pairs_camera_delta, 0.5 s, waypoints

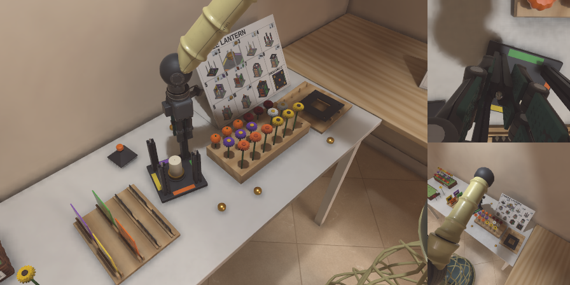R -98 -32 1044, 1 69 73, 43 65 -62, 21. Base. Camera 878, 0 -69 -73

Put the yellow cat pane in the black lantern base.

position x=+0 y=+7 z=+7 rotation rx=+0.0 ry=-0.6 rz=-0.1 grip=+14 | base forward=+0 left=+0 turn_left=+0.0
